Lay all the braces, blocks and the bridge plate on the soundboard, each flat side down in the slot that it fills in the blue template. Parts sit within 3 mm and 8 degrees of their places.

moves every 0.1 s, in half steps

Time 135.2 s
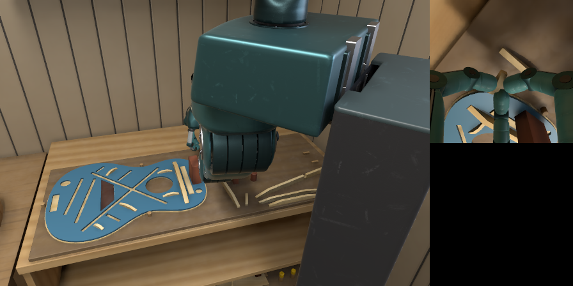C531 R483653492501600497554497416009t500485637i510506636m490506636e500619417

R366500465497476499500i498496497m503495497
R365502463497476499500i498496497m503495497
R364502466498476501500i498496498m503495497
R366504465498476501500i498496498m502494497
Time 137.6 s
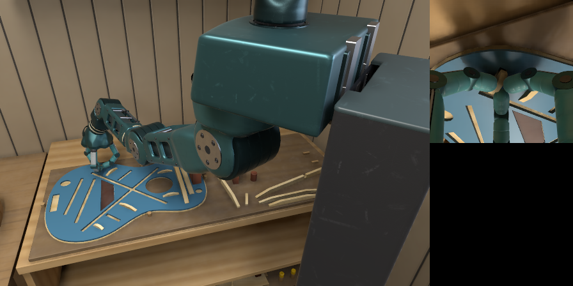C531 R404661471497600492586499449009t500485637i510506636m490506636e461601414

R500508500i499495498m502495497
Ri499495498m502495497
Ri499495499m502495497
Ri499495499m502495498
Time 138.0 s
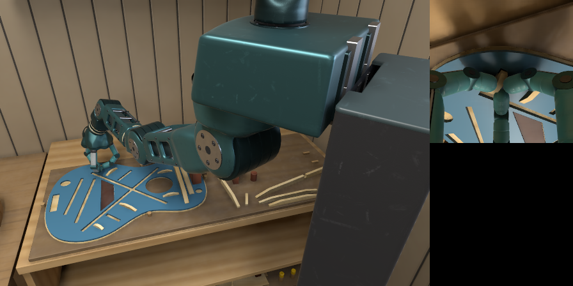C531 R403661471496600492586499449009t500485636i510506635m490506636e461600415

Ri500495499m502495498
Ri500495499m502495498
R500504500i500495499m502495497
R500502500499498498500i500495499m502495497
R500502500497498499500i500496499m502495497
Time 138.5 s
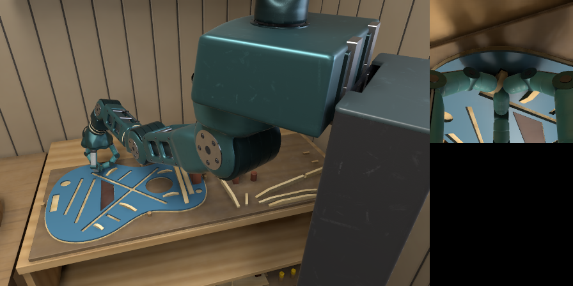C531 R403661471497600492587499450009t500485636i510506635m490506636e461600415

R499502503i500496499m502495497
R499500503500498500500i499495498m502495497
R501500502i499495498m502495498
R500502500i499495498m502495497
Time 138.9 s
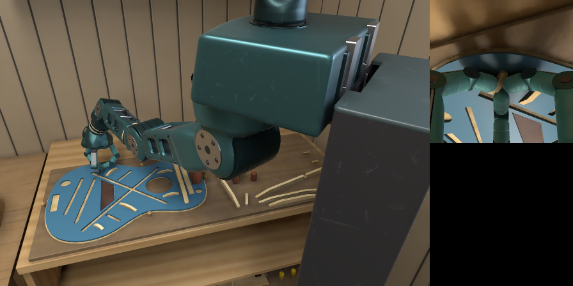C531 R403661471497600491587498451009t500485636i510506636m490506636e461599415

Ri499495498m502495497
Ri499495498m502495497
R500500500i499495498m502495497
Ri499495498m502495497
Ri499495498m502495497
Rt500506496i499496499m502496498
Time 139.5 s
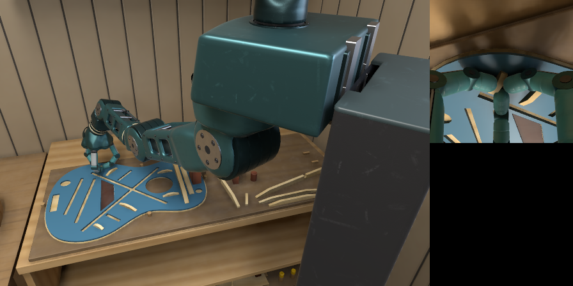C531 R403662471497600491587498451009t500485636i510506636m490506636e461599415

Rt500502499i500499500m501499500
Rt500499500i501500500m499500500
Rt500498500i501501500m499501500
Rt500498500i502501500m498501500
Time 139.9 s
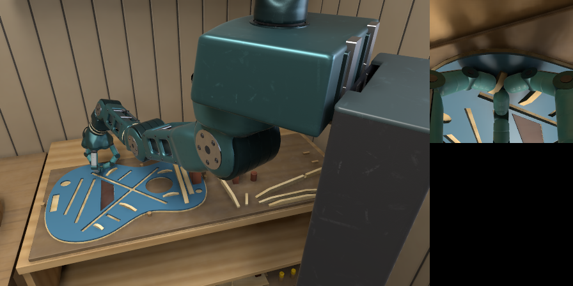C531 R404662471497600491587498451011t500484637i511506636m489506636e461599415

Rt500497500i503502500m497502500
Rt500495500i506503500m494504500
Rt500490500i510506500m489506500
Rt500489501i511507500m489507500
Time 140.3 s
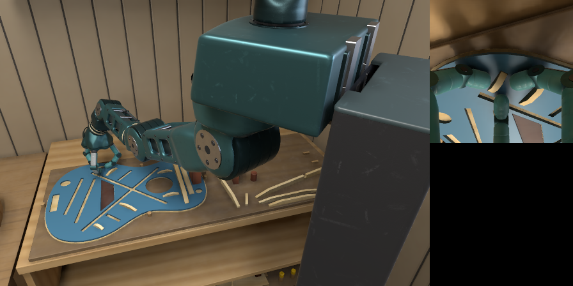C531 R403662471497600491587498451028t500476637i519511636m481511636e461599415

Rt500493500
Rt500496501i505503501
Rt500499499
R500498500t500496501i499500500
R497486499t500500499i496498498m504497498
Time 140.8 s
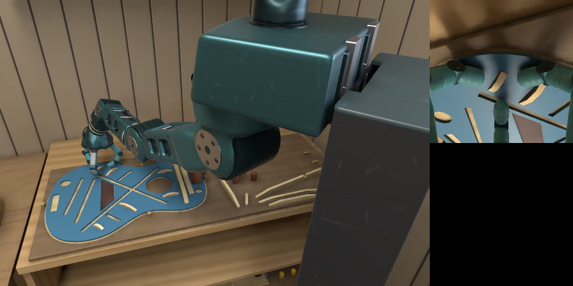C531 R403661471497600491587498451041t500470637i525514636m475514636e461599415

R503474501i501500500m499500500
R533470509495496498500
R572472522489492497500t500501500
R604472534488486495500
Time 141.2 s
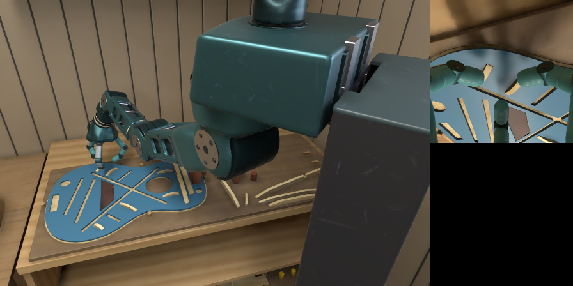C531 R411656473498599487588496454041t500470636i525514636m475514636e465599418

R623472537489482492500
R631474537492480493500
R635476537494480494500
R638478535496480493500
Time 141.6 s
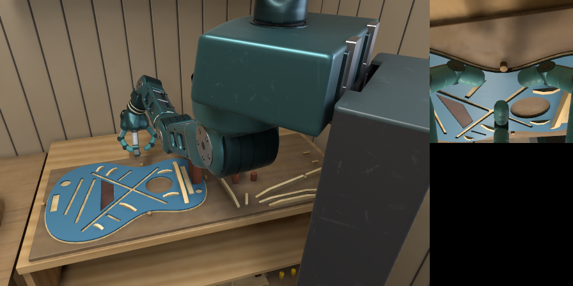C531 R439650481505598482594489467042t500471636i525514636m475515636e478600425

R640478530497480495500
R642482529501480497500
R643486526503482498500
R641490520504484500500
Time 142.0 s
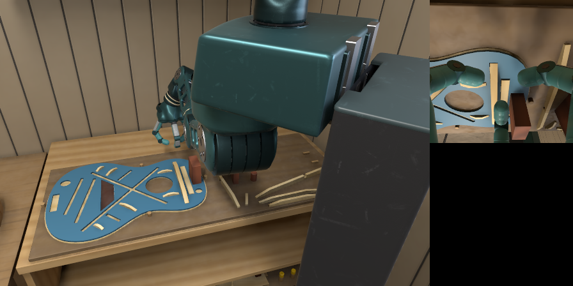C531 R470646487509598484597488481042t500471636i525514636m475515636e494600429

R644494516507484501500
R643500510509486504500
R639506503511490508500
R626514492512492509500
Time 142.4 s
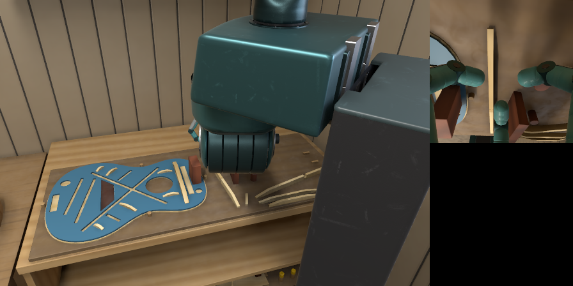C531 R501646490507599492599493490042t500471636i525514636m475515636e512604429

R609518486512496509500
R576520485509498509500
R543518490506500506500
R516512496
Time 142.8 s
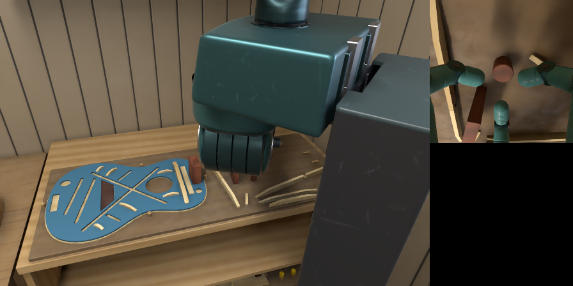C531 R518650487500600500600500493042t500471636i525515636m475515636e523610424

hold
hold
R500498500
hold
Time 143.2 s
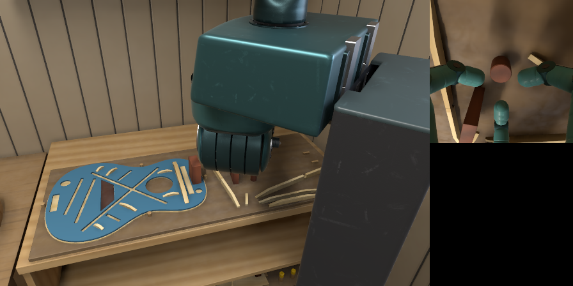C531 R519650487500600500600500492042t500471636i525515636m475515636e523610423

hold
R500506500
R499516498
R499526498
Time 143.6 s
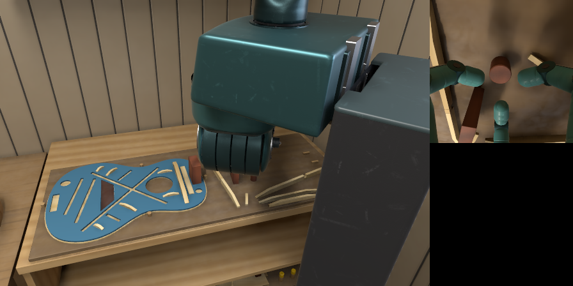C531 R519652487500600500600500492042t500471636i525514636m475515636e523611423

R497530499
R499532498
R500530500
R500520500
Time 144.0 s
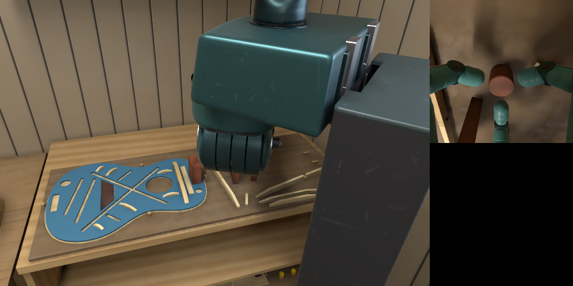C531 R519658487500600500600500492042t500471636i525515636m475515636e523612422

R500510500
R500506500
hold
hold
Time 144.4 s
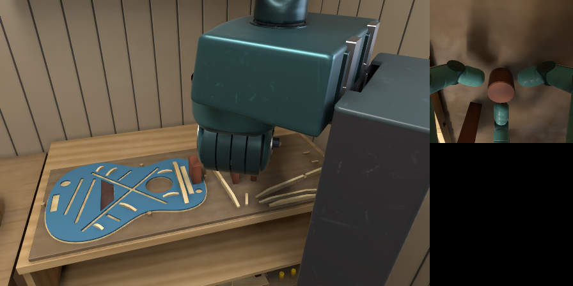C531 R519660487500600500600500492042t500471636i525515636m475515636e523613422

R500500500
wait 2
Rt500504500i498499500m502499500
Rt500506500i496498500m504498500
hold
Rt500503500i496498500m504498500
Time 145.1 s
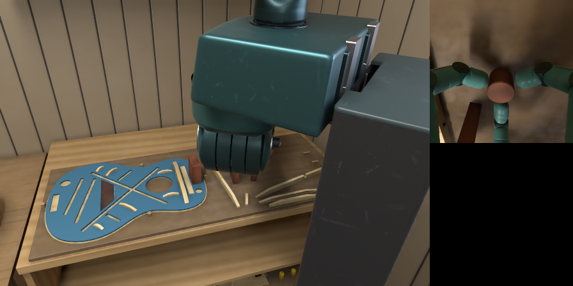C531 R519660487500600500600500492034t500476636i522513636m478513636e523613422

Rt500502500i496498500m504498500
Rt500503500i496498500m504498500
Rt500503500i496498500m504498500
Rt500499500i499500500m500500501
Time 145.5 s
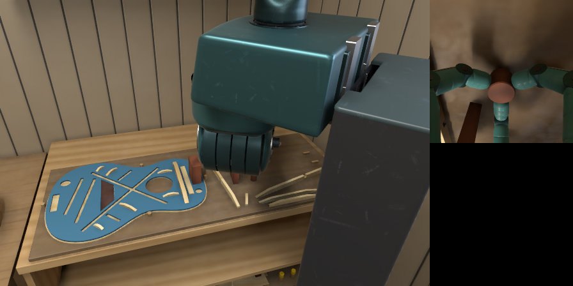C531 R519660487500600500600500492027t500478637i519511637m481511637e523613422

Rt500501498i497498498m503498498
Rt500504497i494496496m506496496
Rt500506496i492495494m509495494
Rt500505497
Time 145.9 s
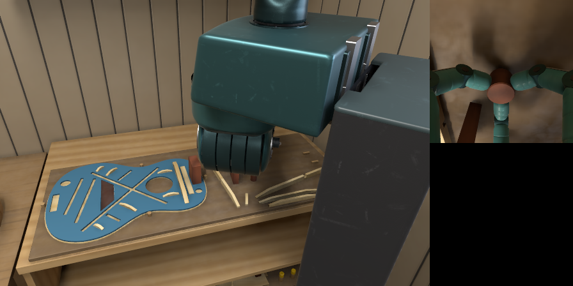C531 R519660487500600500600500492025t500479635i518510635m482510636e523613422

Ri493496496
R499496498t500504498
R499490498
R500486500
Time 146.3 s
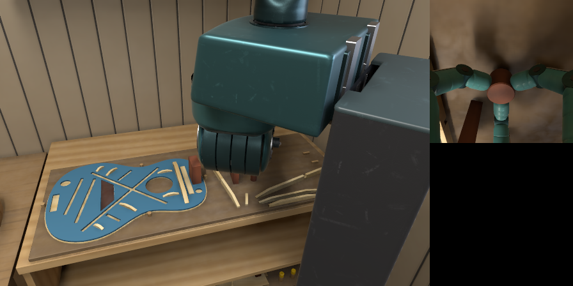C531 R519659487500600500600500492025t500479635i518510635m482510635e523613422

R500480500
R500474500
R500474500
R500484500
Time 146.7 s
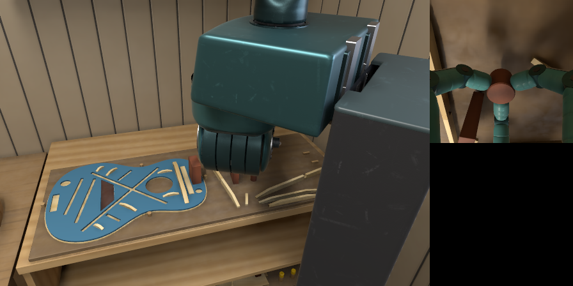C531 R519654487500600500600500492025t500479635i518510635m482510635e523612422

R500494500
hold
hold
R482488501496500497500
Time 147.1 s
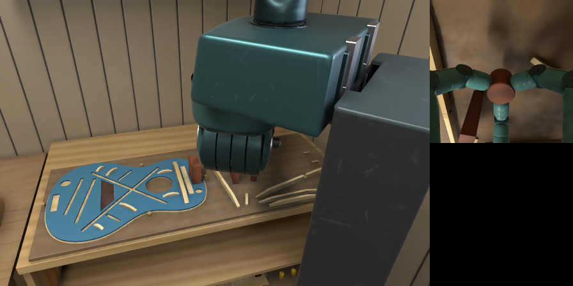C531 R518654487500600500600500492025t500479635i518510635m482510635e523611423

R459474504492500493500
R422468507485500485500
R388470505483502482500
R366476497483504482500
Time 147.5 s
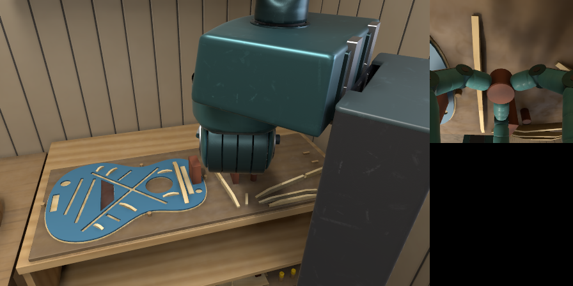C531 R503648488509599490599490492025t500479635i518510635m482510635e512605428

R357482486485506485500
R355488478489508488500
R356492472491508491500
R359496468494510494500
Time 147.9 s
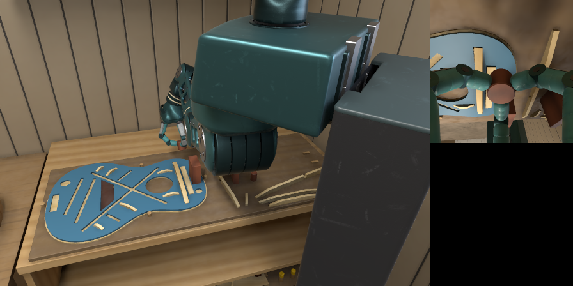C531 R472645483518596480597479488025t500479635i518510635m482510635e492599430

R361502463498510497500
R361506460502510499500
R362506458504512503500
R362510453506512503500
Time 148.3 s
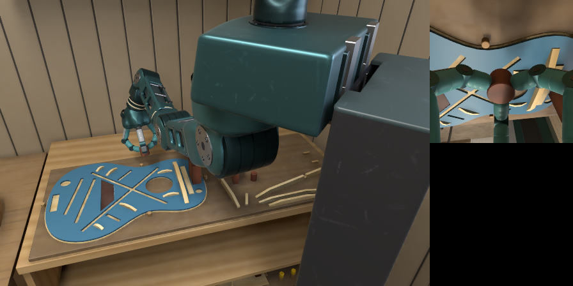C531 R442646475518596478595477480025t500479635i518510635m482510635e476597425

R361514451507512505500
R363516450511514508500
R364514449512514509500
R367516446516512512500
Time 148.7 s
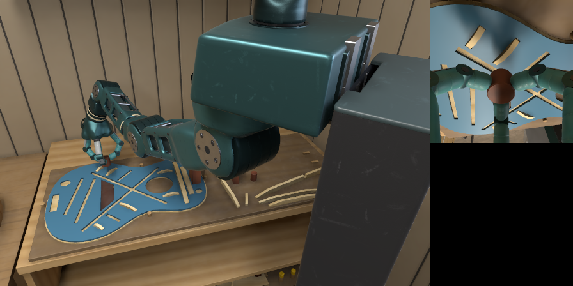C531 R411649464512598483594483469025t500479635i518510635m482510635e461597416

R369518445518512513500
R378522449521510513500
R396522457521508513500
R434524472515506510500
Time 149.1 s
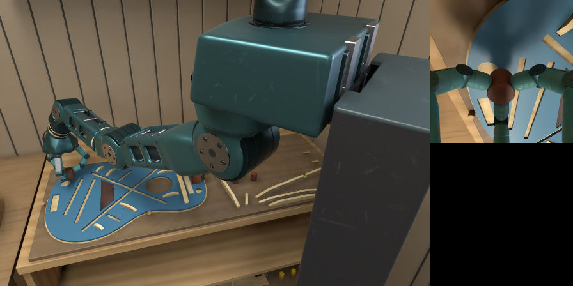C531 R383654453502600498592498460025t500479635i518510635m482510635e449597405

R470524487507502505500
R492516498504500503500
hold
hold
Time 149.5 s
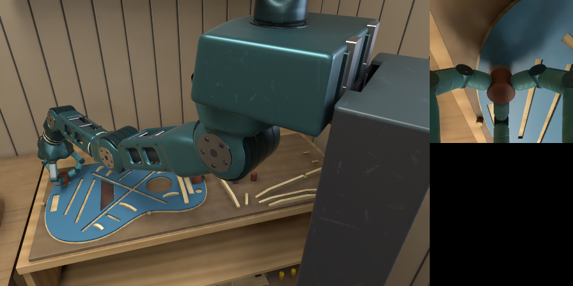C531 R381657452500600500592500460025t500479635i518510635m482510635e448598403

R500500500
hold
R498500501
R499502503
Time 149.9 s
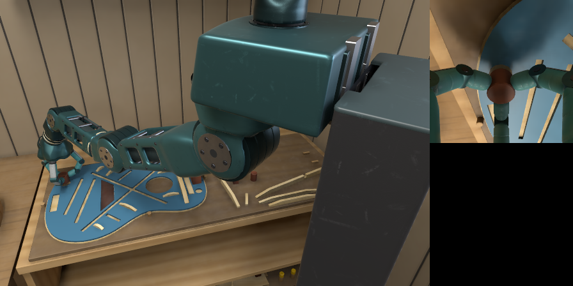C531 R380657452500600500592500460025t500479635i518510635m482510635e448598403

R500504500
R500506500
R500508500
R500510500
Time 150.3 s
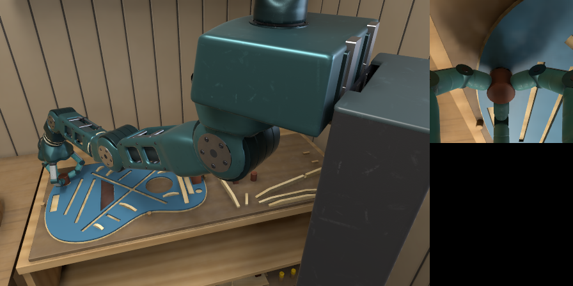C531 R380658452500600500592500460025t500479635i518510635m482510635e448597403

R500510500
R500508500
R500504500t500503499i493495496m507495495
hold
hold
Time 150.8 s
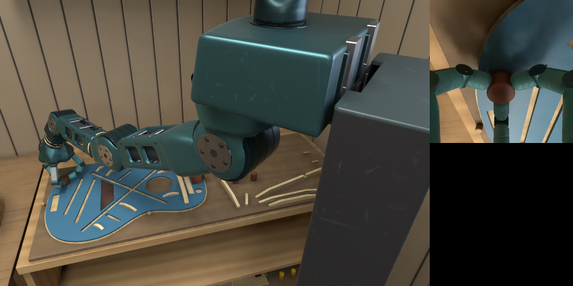C531 R380660452500600500592500460025t500478636i518510635m482510635e448597403

Rt500502499i497497498m504497498
Rt500500499i499500500m501500500
Rt500499500i501500500m499500500
Rt500498500i501501500m499501500
Rt500498500i502501500m498501500
Rt500497500i502501500m498501500
Rt500497500i503502500m497502500
Ri503502500
Rm498501500
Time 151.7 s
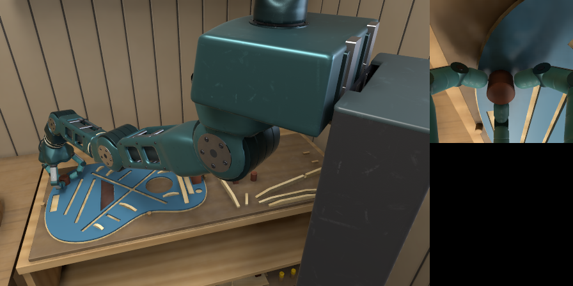C531 R380660452500600500592500460034t500474636i522513636m478513636e448597403

Rt500499501m498501501
R500498500i501501501
R500492500
R499488498
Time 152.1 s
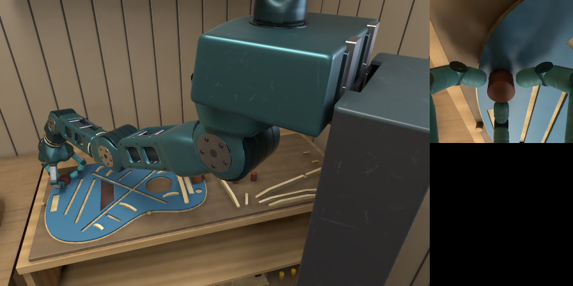C531 R380659452500600500592500460038t500473637i523514637m477514637e448597403

R501484497
R502484499
hold
hold
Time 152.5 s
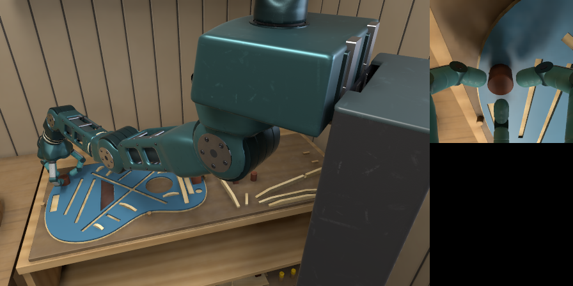C531 R380657452500600500592500460038t500473637i524514637m477514637e448598403

hold
hold
R500494500
R500482500e498480501
R500466500e498462501
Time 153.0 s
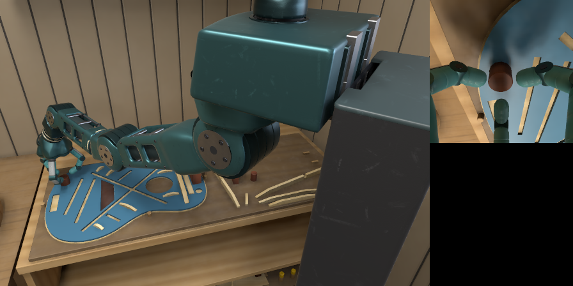C531 R380655452500600500592500460038t500473637i524514637m477514637e448596403

R500454500e498454501
R501450497e500456500
R500452500e500456500
R500462500e500456500
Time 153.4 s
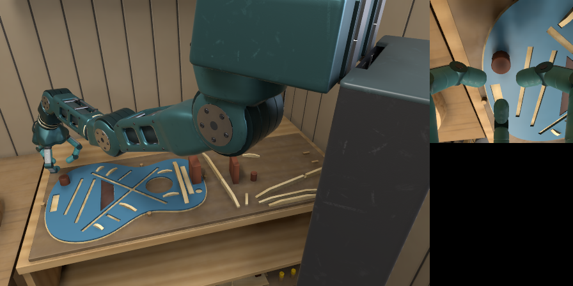C531 R380643452500600500592500460038t500473637i524514637m477514637e448586403

R500476500e500468500
R500492500
hold
hold
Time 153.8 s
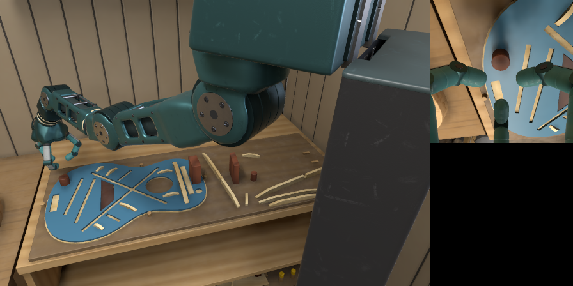C531 R380642452500600500592500460038t500473637i524514637m477514637e448582403

hold
hold
R512494500500502500500
R528488501500504500500
R554486502500506500500
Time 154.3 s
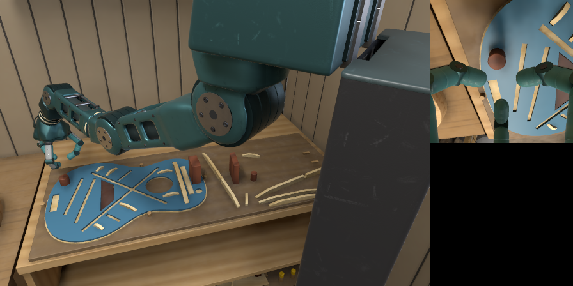C531 R383640452500600501591500459038t500473637i524514637m477514637e450587402

R575486504500510500500
R600486506499514498500
R618486507499516498500
R633488509499518498500
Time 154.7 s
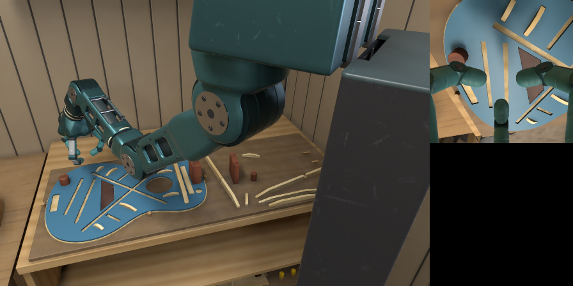C531 R403637453500600501587501450038t500473637i524514637m476514637e463603400

R639490507499518498500
R644492507499520498500
R646494508496520497500
R649498509496520497500
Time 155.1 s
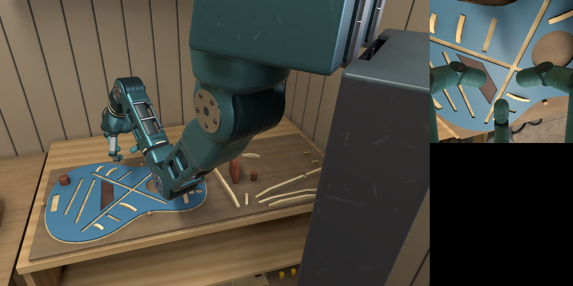C531 R434635455499600501579501438038t500473637i524514637m476514637e479614398

R649500509499520498500
R647500510499520498500
R647500510499520498500
R649502509499520498500
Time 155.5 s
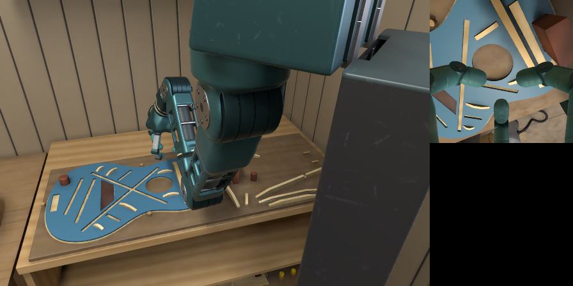C531 R467635456499600501568501427038t500473637i524514637m476514637e495620395

R649504509499520498500
R649508509499520498500
R649514509499520498500
R648520507499520498500
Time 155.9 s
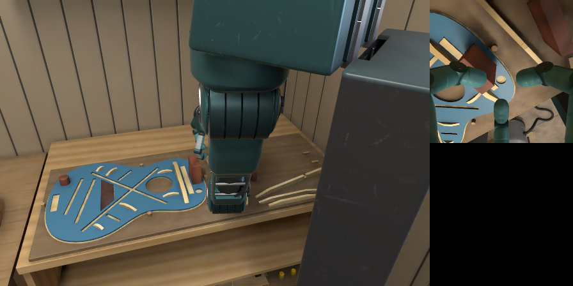C531 R499637458499600501556501417038t500473637i524514637m476514637e509623393

R643526506499520498500
R626536505499518498500
R608544504499514498500
R573548503501510497500
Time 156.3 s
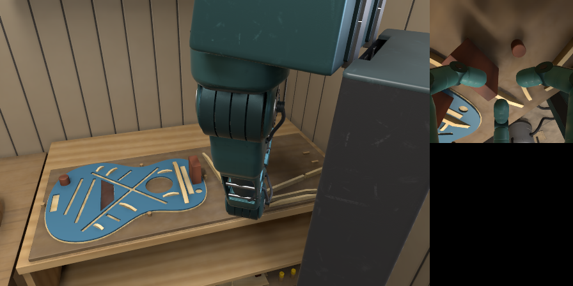C531 R527644459499600500545500411038t500473637i524514637m476514637e520623391

R539546504501506497500
R514528501
hold
hold
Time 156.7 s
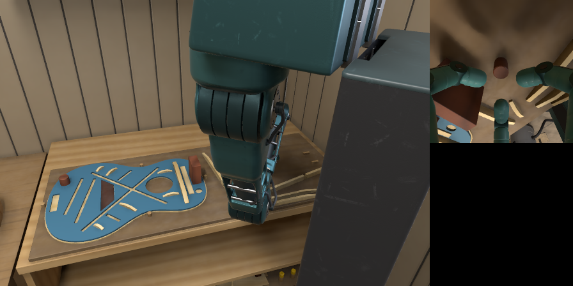C531 R533651459500600500543500410038t500473637i524514637m476514637e521624389

hold
hold
R501506502t500503500i498499500m502499500
R501514502t500503499i497498498m503498498
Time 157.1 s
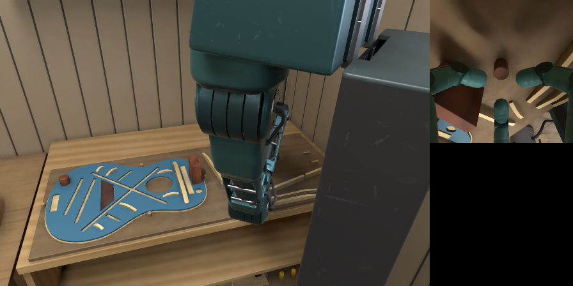C531 R533652459500600500543500410036t500474637i523513637m477513637e520624388

R501524502t500502500i498499500m502499500
R503530501t500502499i497498499m503498499
R502530499t500500501i500500501m500500501
R500528500
